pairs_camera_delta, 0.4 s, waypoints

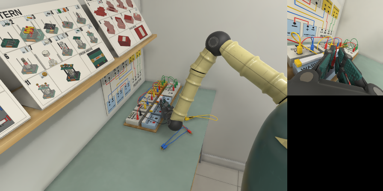R 130 54 1362, -21 -46 86, 98 -15 16, 11. Base. Camera 1647, -6 -86 -51

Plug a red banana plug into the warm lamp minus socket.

position x=-1 y=+5 z=+3 rotation rx=-0.5 ry=+0.1 rz=-0.2 grip=-11 | base forward=+0 left=+0 turn_left=+0.0
